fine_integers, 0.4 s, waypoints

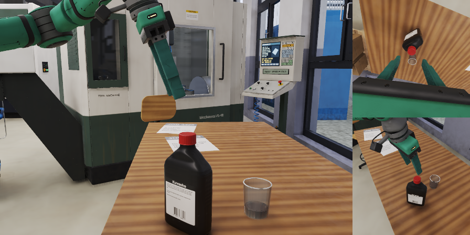R 145 -622 323, 5 -34 -94, 99 16 -1, 70. Camera -468 -617 373, 98 -1 -17, -1 -100 0
14493,-62184,32282,18553,21748,-3367,7022

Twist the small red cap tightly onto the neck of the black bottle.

done
